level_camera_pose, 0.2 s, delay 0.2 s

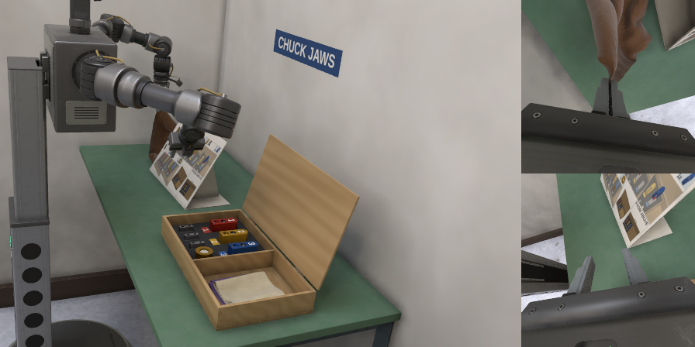R -203 613 1722, -25 71 66, 93 0 36, 45. L -396 645 2400, -3 100 2, -21 1 -98, 2. Base. Camera 880, 4 35 93, 99 -12 0
R449653681475571566593500536045 L401661850497600502479501402002 B500500500

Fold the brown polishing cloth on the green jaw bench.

L396648845494600503474501403000
